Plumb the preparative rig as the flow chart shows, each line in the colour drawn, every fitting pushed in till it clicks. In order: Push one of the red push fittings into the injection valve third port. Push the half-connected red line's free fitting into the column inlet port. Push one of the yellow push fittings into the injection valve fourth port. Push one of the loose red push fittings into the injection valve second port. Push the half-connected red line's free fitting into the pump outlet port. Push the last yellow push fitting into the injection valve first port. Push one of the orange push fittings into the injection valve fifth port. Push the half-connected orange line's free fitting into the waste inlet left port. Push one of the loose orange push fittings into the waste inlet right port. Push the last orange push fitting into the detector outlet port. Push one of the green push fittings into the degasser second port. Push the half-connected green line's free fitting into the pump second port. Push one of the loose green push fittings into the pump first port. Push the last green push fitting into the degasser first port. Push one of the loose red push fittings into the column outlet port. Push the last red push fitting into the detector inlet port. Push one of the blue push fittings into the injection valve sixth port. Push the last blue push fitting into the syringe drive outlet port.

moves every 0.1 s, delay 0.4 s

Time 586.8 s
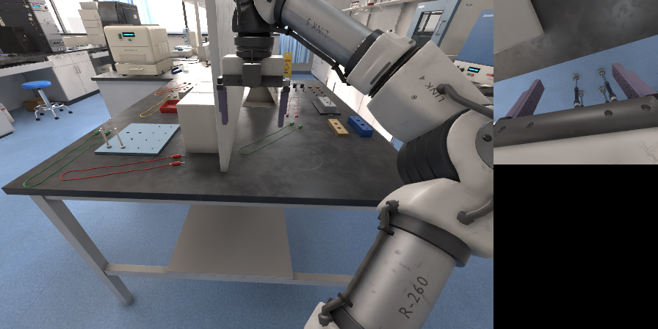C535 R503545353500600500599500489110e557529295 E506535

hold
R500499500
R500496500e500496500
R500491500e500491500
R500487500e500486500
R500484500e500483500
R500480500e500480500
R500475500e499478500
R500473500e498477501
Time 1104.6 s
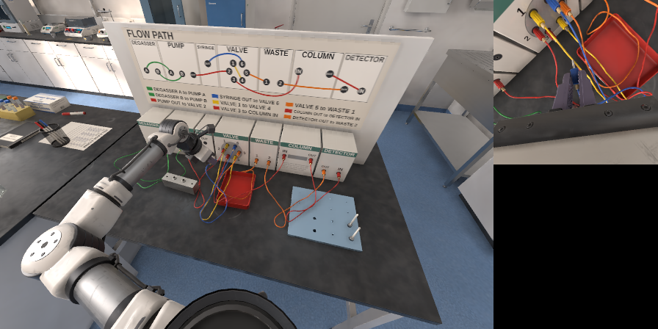C544 R464635398532587539578500437011e418593289 E489544

R476498531500480501500
R485506529500485500500
R494514525501491500500
R500517518e511504514
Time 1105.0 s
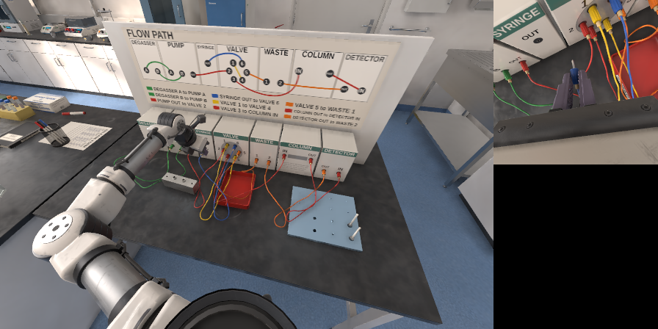C544 R453634410519587546592500462011e421590296 E489544

R502515512
R502508506
R501504502
hold
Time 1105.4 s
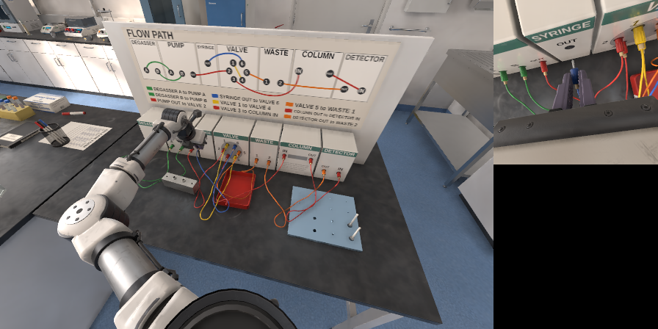C544 R449638420512587548597500476011e426590303 E489544

hold
R501500503
R502500507
R502500508
R502500507
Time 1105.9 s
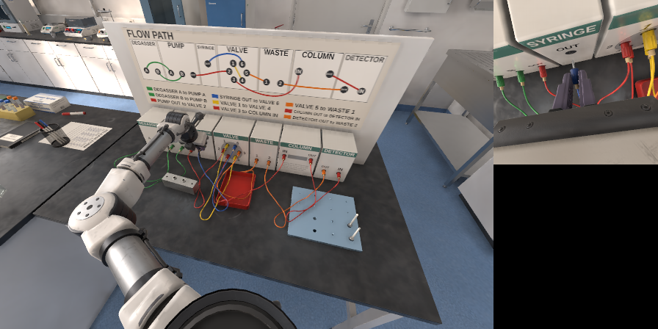C544 R449640422512587549597500476011e427591304 E489544

R502499507
R502499508
R502500508
R502500509
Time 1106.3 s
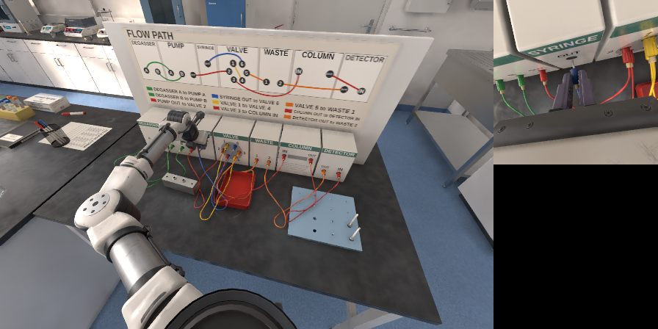C544 R450640425512587548597500476011e430591307 E489544

R502500510
R503500511
hold
R502500506502499500500
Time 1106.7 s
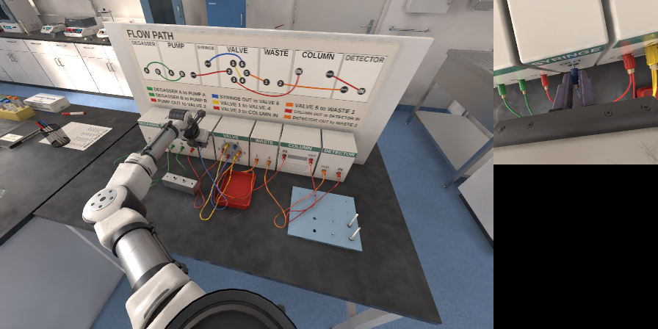C544 R451640427512587548597500476011e432591310 E489544

R501500503
R500500500
hold
R500500500
